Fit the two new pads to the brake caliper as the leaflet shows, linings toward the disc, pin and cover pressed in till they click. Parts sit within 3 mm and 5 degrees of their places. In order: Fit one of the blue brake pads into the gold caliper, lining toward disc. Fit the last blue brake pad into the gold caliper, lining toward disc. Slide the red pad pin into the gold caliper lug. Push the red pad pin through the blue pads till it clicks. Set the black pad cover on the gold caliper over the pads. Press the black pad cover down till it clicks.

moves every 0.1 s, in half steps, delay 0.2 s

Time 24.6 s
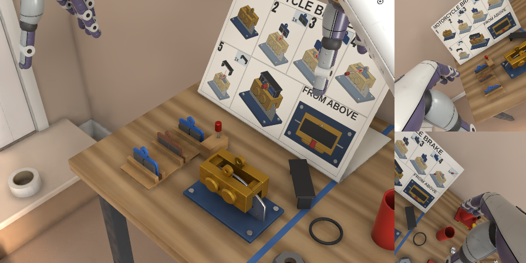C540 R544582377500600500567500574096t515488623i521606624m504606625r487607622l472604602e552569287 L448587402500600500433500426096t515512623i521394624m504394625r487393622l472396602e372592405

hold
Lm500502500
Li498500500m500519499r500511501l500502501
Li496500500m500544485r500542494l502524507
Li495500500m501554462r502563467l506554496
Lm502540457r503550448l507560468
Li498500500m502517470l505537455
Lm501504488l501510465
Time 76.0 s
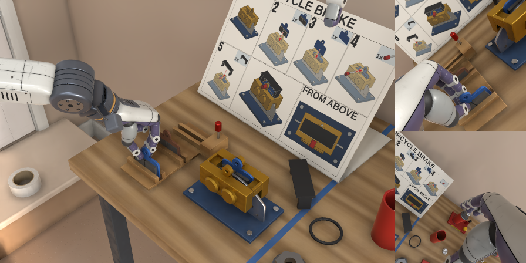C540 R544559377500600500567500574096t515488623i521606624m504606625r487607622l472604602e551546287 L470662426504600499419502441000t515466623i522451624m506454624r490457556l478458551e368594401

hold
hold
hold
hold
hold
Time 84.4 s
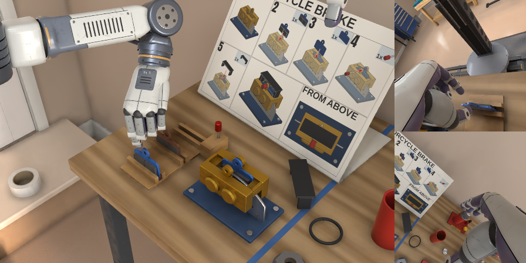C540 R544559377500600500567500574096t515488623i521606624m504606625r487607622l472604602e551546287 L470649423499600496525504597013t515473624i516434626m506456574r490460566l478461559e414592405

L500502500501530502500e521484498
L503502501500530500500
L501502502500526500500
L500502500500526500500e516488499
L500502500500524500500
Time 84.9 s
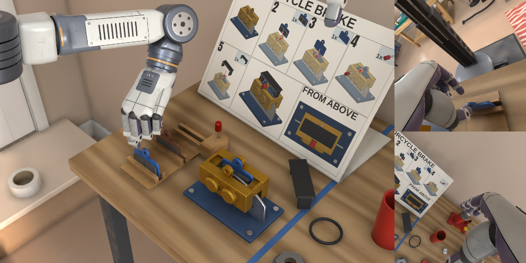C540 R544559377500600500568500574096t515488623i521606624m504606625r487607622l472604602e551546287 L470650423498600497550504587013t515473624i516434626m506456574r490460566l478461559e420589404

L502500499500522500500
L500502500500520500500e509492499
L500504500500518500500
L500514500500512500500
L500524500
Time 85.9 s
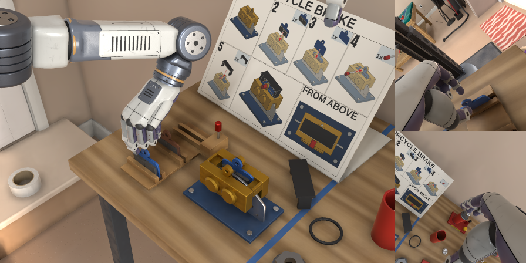C540 R544559377500600500567500574096t515488623i521606624m504606625r487607622l472604602e552546287 L470655423497600497570504571013t515473624i516434626m506456574r490460566l478461559e424588403

L502508499
hold
hold
hold
L501498502
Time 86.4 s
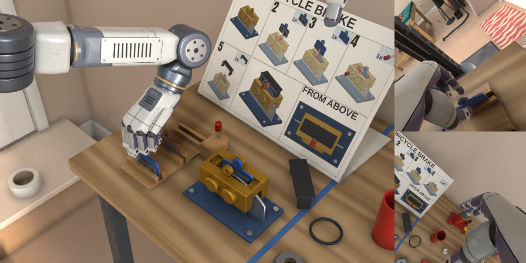C540 R544559377500600500567500574096t515488623i521606624m504606625r487607622l472604602e552546287 L470658423497600497570504571013t515473624i516434626m506456574r490460566l478461559e425590402

L503498501
L503498501
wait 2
Lt500495500i500505500
hold
Lt500495500i500506500
Lt500496500i500506500
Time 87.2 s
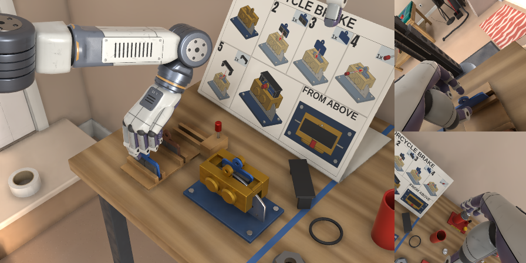C540 R544559377500600500567500574096t515488623i521606624m504606625r487607622l472604602e552546287 L470658423497600497570504571012t515472624i516435626m506456574r490460566l478461559e425590402

Lt500496500i501506500
Lt500496500i501506500
Lt500496500i501506500
Lt500496500i501505499
Lt500495500i500504499
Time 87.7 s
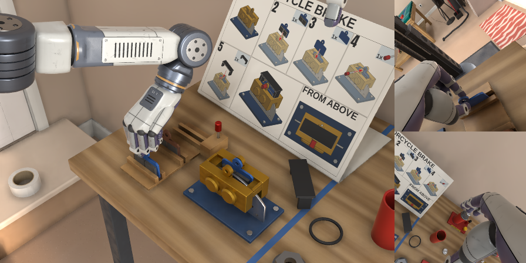C540 R544559377500600500567500574096t515488623i521606624m504606625r487607622l472604602e552546287 L470658423497600497570504571000t515465624i516444626m506456574r490460566l478461559e425590402

Lt500499499
Lt500495498i501507498m500500499r500500499
Lt501490496i502513495m500500497r500500497l501500497
Lt501486495i503515494
Lt501486495m500500497r500500497
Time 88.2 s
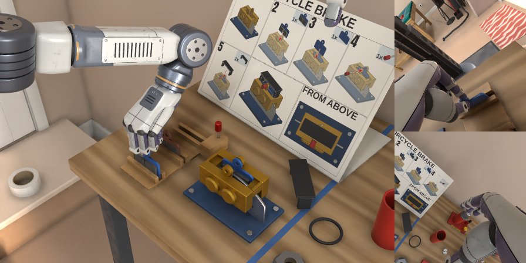C540 R544559377500600500567500574096t515488623i521606624m504606625r487607622l472604602e552546287 L470658423497600497570504571000t515462624i516448626m506456574r490460566l478461559e425590402

Lm500500497r500500497l501500498
Lt500486495i501514494m500500497l501500498
Lt499486495m500500497r500500497l500500498
Lm500500497l500500498
Lm500500497r500499497l500500498
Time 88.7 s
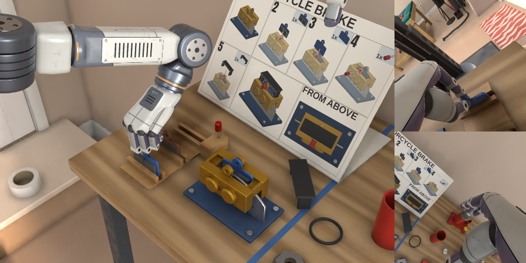C540 R544559377500600500567500574096t515488623i521606624m504606625r487607622l472604602e552546287 L470658423497600497570504572000t517461624i519450625m506456569r490460561l479461555e425590402

hold
Lm500500497r500499498l500499498
hold
Lm500499498r499499498
hold
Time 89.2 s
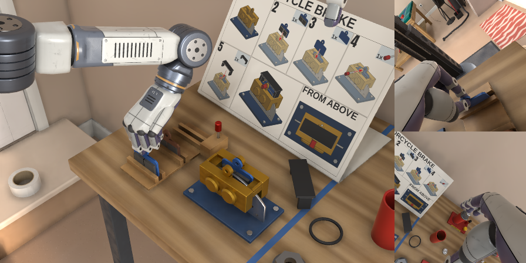C540 R544559377500600500567500574096t515488623i521606624m504606625r487607622l472604602e552546287 L470658423497600497570504572000t518460624i520450625m506456564r491459557l479460552e425590402

L501494502r499499499l500499499
L501490502
L501486502
L500484500
L500482500
L500480500
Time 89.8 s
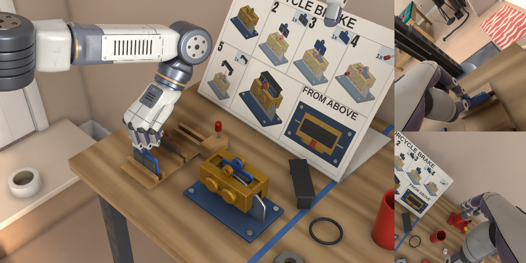C540 R544559377500600500567500574096t515488623i521606624m504606625r487607622l472604602e552546287 L470656423497600497570504572000t518460624i520450625m506455563r490458556l478459551e425589402

L499478498
L499480498t504487495r500499500l500499500
L499486498
Lt507488495
hold
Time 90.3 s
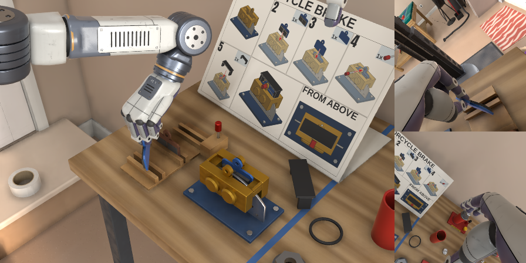C540 R544559377500600500567500574096t515488623i521606624m504606625r487607622l472604602e552546287 L470652423497600497570504571000t513459623i520452625m506455563r490457556l478458551e423587403

hold
Lt507490496i499511495
Lt507491497i499509496
Lt507491497i499508496
Lt506491497i500506497
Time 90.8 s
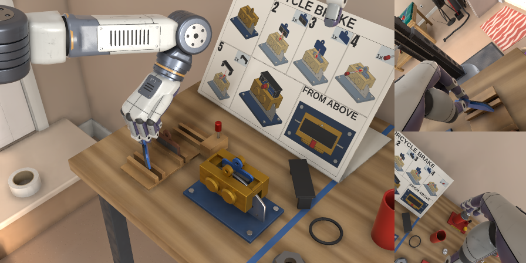C540 R544559377500600500567500574096t515488623i521606624m504606625r487607622l472604602e552546287 L470651423497600497570504571000t514459623i519452625m506455563r490457556l478458551e423587403

Lt505491497i500506498
Lt504492497i501506498
hold
hold
L499496498500494500500t502492498i501506498
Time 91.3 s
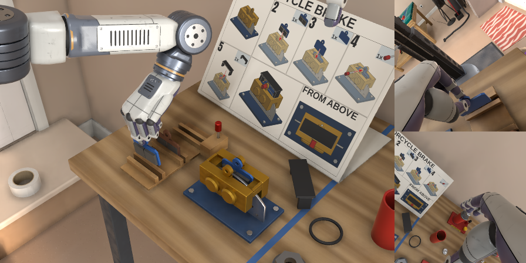C540 R544559377500600500567500574096t515488623i521606624m504606625r487607622l472604602e552546287 L470651423497600497570504571000t517460623i517451625m506455563r490457556l478458551e423587403

L499490498498486501500
L500488500498482501500e495492503
L501486502500480500500
L501484502500478500500
L500482500500478500500
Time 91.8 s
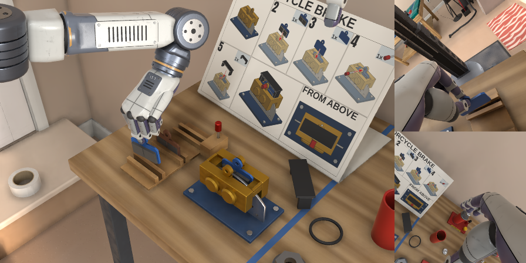C540 R544559377500600500567500574096t515488623i521606624m504606625r487607622l472604602e551546287 L470650423497600496563505577000t517460624i517450625m506455563r490457556l478458551e423587404

L500482500500476500500
L500482500500474500500
L502482499497472499500
L502482499497472499500
L502480499500472500500t501493497
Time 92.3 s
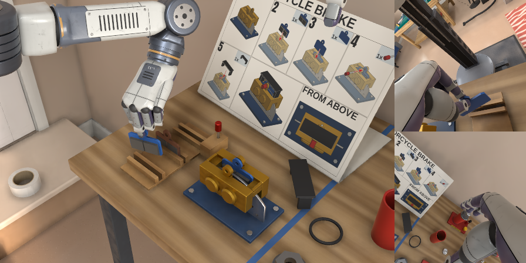C540 R544559377500600500567500574096t515488623i521606624m504606625r487607622l472604602e551546287 L470645423498600496546505589000t517460624i517450625m506455563r490457556l478458551e420585405

L502480496500472500500
L502480496500470500500
L506480494500468500500e476490506
L508480495498466501500
L510480493499466498500
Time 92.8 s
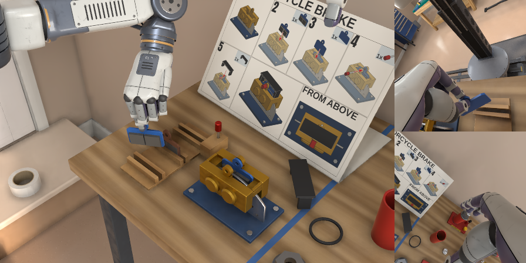C540 R544559377500600500567500574096t515488623i521606624m504606625r487607622l472604602e551546287 L471641422499600495523505597000t517461623i517450625m506455563r490457556l478458551e415585406

L511482491499466498500
L511482491499466498500
L512484490498464501500
L513484491498464501500
L515484490499462498500t500492498
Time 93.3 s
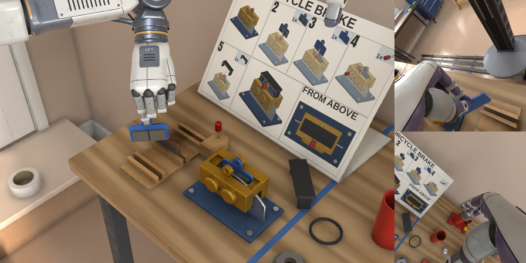C540 R544559377500600500567500574096t515488623i521606624m504606625r487607622l472604602e552546287 L474636420501600494494506600000t517461623i517450625m506455563r490457556l478458551e408584408

L518484491499462498500e466492503
L517486489499462498500
L518486488500462500500
L519488490499462498500
L522490490499462498500
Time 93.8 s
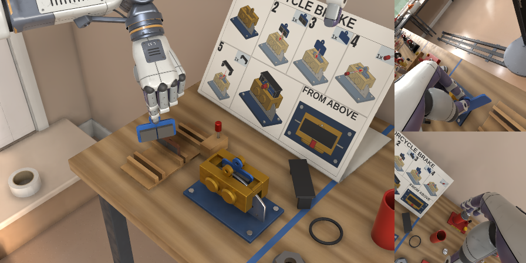C540 R544559377500600500567500574096t515488623i521606624m504606625r487607622l472604602e551546287 L478633418502600494463507592000t516460624i517450625m506455563r490457556l478458551e401583408

L519492490499460498500
L521490488500460500500
L521490488499460498500e472490501
L523492487499462498500
L521494488499462498500
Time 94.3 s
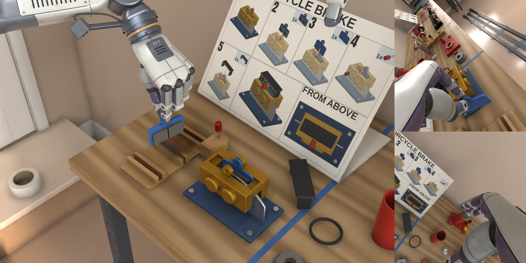C540 R544559377500600500567500574096t515488623i521606624m504606625r487607622l472604602e551546287 L483631415504600494434507575000t516460624i517450625m506455563r490457556l478458551e393583408

L523492487499462498500
L521494488499460498500
L520494487500460500500
L519496490500460500500
L521496488500462500500
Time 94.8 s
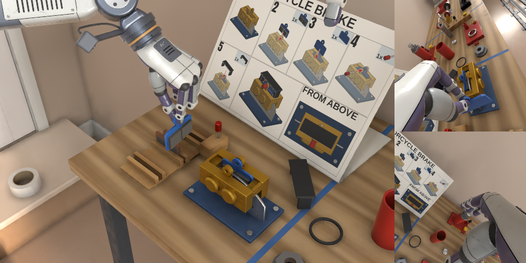C540 R544559377500600500567500574096t515488623i521606624m504606625r487607622l472604602e551547287 L489629412507600495413508549000t516460624i517450625m506455563r490457556l478458551e388581408

L523496487502462499500e496480501
L524498486502462499500
L523498487501462497500
L522498486499464498500
L520498487499464498500
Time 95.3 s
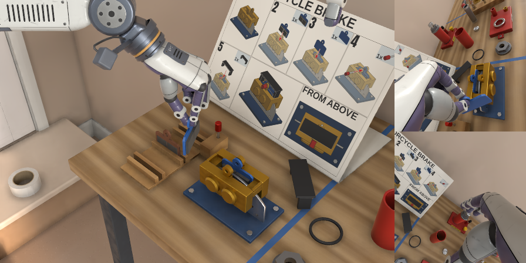C540 R544559377500600500567500574096t515488623i521606624m504606625r487607622l472604602e551546287 L494629409508600499402508518000t516460624i517450625m506455563r490457556l478458551e386577408

L521498488500464500500
L521498488500464500500
L522500486500466500500e521488503
L520500487499466498500
L518500488502468499500
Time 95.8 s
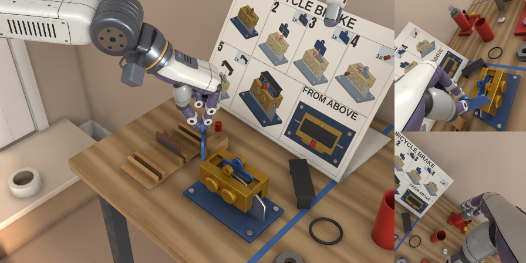C540 R544559377500600500568500574096t515488623i521606624m504606625r487607622l472604602e551546287 L499628407509600501401509488000t516460624i517450625m506455563r490457556l478458551e389575409

L517500489502468499500
L518502491500468500500
L519502490499470498500
L519504490500470500500
L518504491500472500500
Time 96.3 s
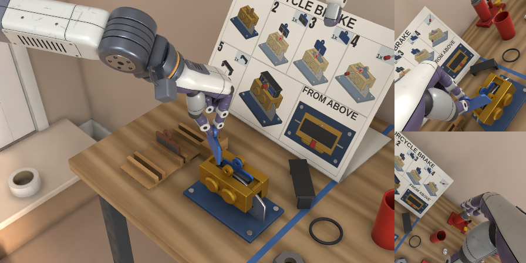C540 R544559377500600500567500574096t515488623i521606624m504606625r487607622l472604602e551547287 L503629404509600503407510465000t516460624i517450625m506455563r490457556l478458551e395574409

L516504492500474500500
L514502496502476499500
L513502494502476499500
L513504494500478500500
L512506492500480500500
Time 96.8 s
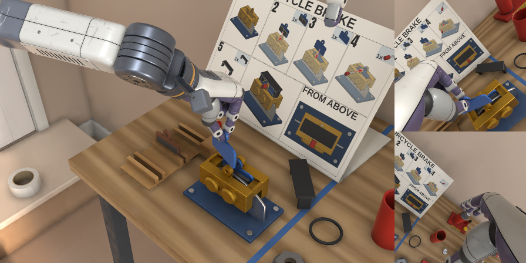C540 R544559377500600500567500574096t515488623i521606624m504606625r487607622l472604602e551547287 L508630402509599505419510442000t516460624i517450625m506455563r490457556l478458551e403576409

L510506493501480502500
L510504493501482502500
Le519496497
L503500498502496499500
L500498500
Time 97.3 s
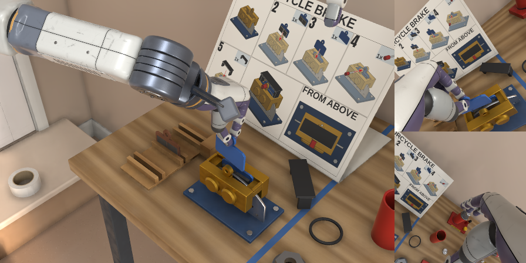C540 R544559377500600500567500574096t515488623i521606624m504606625r487607622l472604602e551547287 L511631401507599507430510430000t516460624i517450625m506455563r490457556l478458551e410578408

hold
hold
L500502500497498502500
L503506501494494502500t500493497
L504512499492492503500
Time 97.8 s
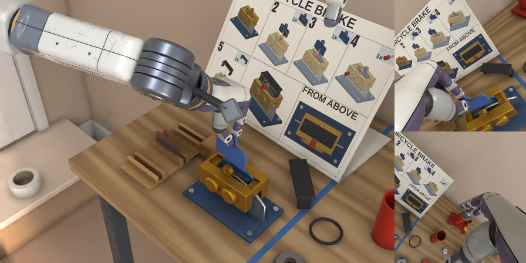C540 R544559377500600500567500574096t515488623i521606624m504606625r487607622l472604602e551546287 L511631401508599508430511429000t516460624i517450625m506455563r490457556l478458551e411578408

L504516499492490503500
L503516501494490502500
L501512502494492502500
L500506500
L500502500498498501500
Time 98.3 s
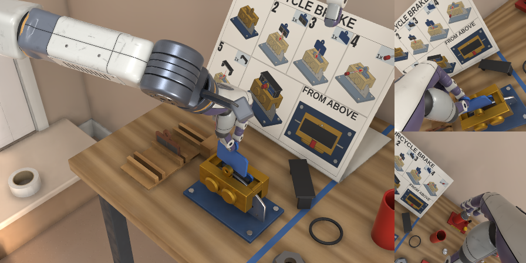C540 R544559377500600500567500574096t515488623i521606624m504606625r487607622l472604602e551546287 L512634401505600502435505424000t515460623i517450625m506455563r490457556l478458551e414579407

hold
hold
L502502499
L502506499
L502510499
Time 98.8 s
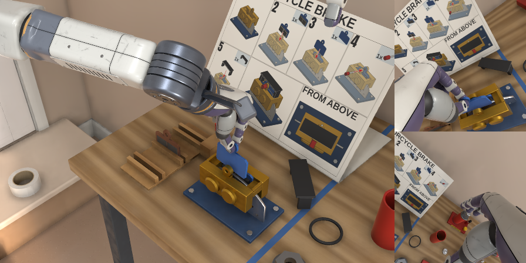C540 R544559377500600500567500574096t515488623i521606624m504606625r487607622l472604602e551546287 L512635401505600501436504423000t515460623i517450625m506455563r490457556l478458551e414580407

L499510498
L499510498
L497510499
L498510501
L498510501
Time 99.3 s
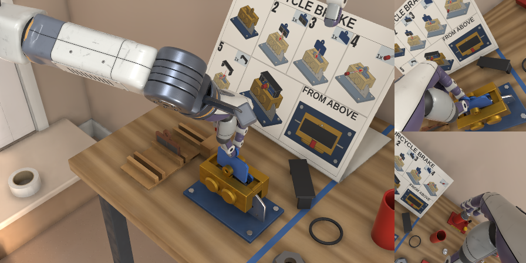C540 R544559377500600500567500574096t515488623i521606624m504606625r487607622l472604602e551546287 L512637400505600501436504423000t515460623i517450625m506455563r490457556l478458551e414581407

L499508503
L498506501
hold
L500500500
hold
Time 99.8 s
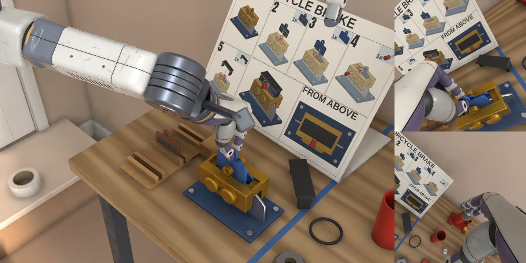C540 R544559377500600500567500574096t515488623i521606624m504606625r487607622l472604602e551546287 L511639401505600501436504423000t515460623i517450625m506455563r490457556l478458551e414582407

hold
hold
L501500497500496500500
L498500494500494500500
hold
L497500495
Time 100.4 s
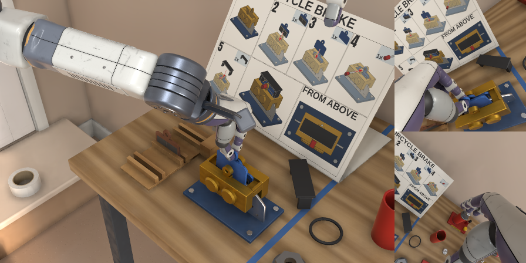C540 R544559377500600500567500574096t515488623i521606624m504606625r487607622l472604602e551546287 L512640400505600501438504422000t515460623i517450625m506455563r490457556l478458551e414582407

Le500494500
L498500497
L499502498
L499504498
L499506498
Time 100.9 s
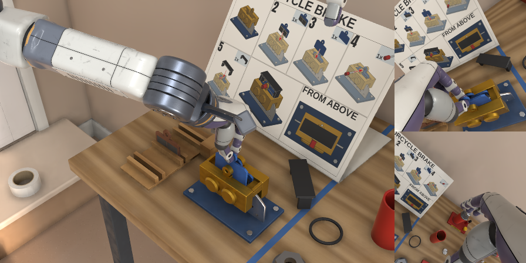C540 R544559377500600500567500574096t515488623i521606624m504606625r487607622l472604602e552546287 L511640400505600501439504421000t515460623i517450625m506455563r490457556l478458551e415582407

L499506498
L499506498
L500504500
L500506500
L500506500
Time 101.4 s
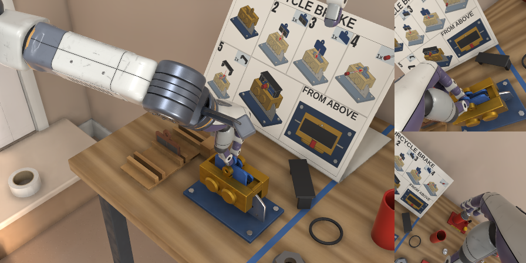C540 R544559377500600500567500574096t515488623i521606624m504606625r487607622l472604602e552546287 L511641399505600501438504421000t515460623i517450625m506455563r490457556l478458551e415583407

L498506501
hold
L498502501
L498504501
L500504500
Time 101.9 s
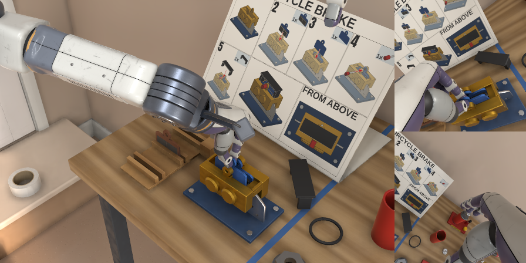C540 R544559377500600500567500574096t515488623i521606624m504606625r487607622l472604602e552546287 L511643399505600501438504421000t515460623i517450625m506455563r490457556l478458551e415583406

L500504500
L500500500
hold
hold
hold
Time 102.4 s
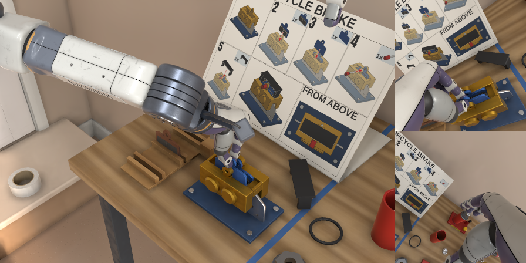C540 R544559377500600500567500574096t515488623i521606624m504606625r487607622l472604602e552546287 L511643399505600501439504421000t515460623i517450625m506455563r490457556l478458551e415583406

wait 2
L501498502t501496499i501504499
L501496502t500499500i500501500
Lt500502500i500498500
L502496499t500503499i499496500
L499496498t500509500i498484501m500501502r500501502l500501501
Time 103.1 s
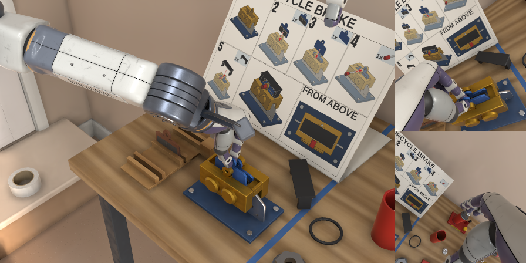C540 R544559377500600500567500574096t515488623i521606624m504606625r487607622l472604602e552546287 L511642400505600501439504421000t515461624i517450625m506455563r490457556l478458551e415583406

L499496498t500513500i498484499m500501505r500503503l500501502
Lt500509501i499489499m500503505r500502506l501502505
Lt500502501i500498500m500500506r500501505l501501503
Lm500500505l501502504
Lm500499504r500500502l501502503
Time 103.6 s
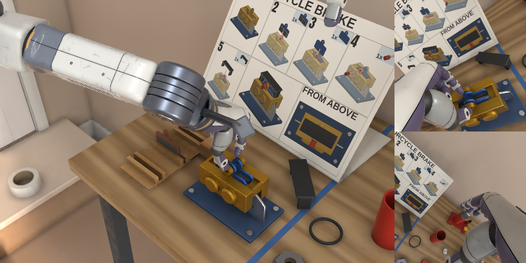C540 R544559377500600500567500574096t515488623i521606624m504606625r487607622l472604602e552546287 L511642399505600501439504421013t515474624i515433625m506457568r490460561l478460554e414583407

Lr500500502
L500494500t500503500i500497500m500500502r500500502l500500502
L499484503m500500502r500500502
L499474510499500498500
L498470518r500500501
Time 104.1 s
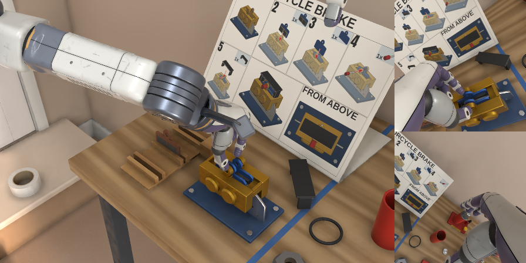C540 R544559377500600500567500574096t515488623i521606624m504606625r487607622l472604602e552546287 L511641400505600501439504421013t515473625i515433626m506457573r490460565l479462558e414583407

L494472528497500495500l500500501
L491474537493502493500
L487480547491502489500
L486486552488504489500
L484492556488504489500
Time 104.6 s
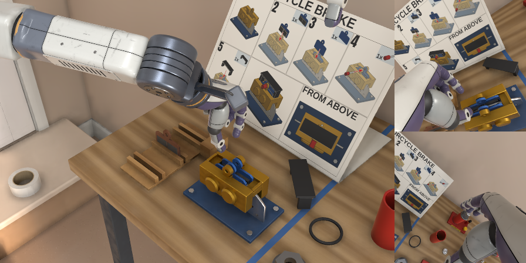C540 R544559377500600500567500574096t515488623i521606624m504606625r487607622l472604602e552546287 L510634406508600498438503422016t515475625i515432626m506457574r490460566l478461560e410581408

L485496558487504487500e454498504
L485502560488502486500
L485506560488502486500
L483510561487504487500
L483512561487504487500
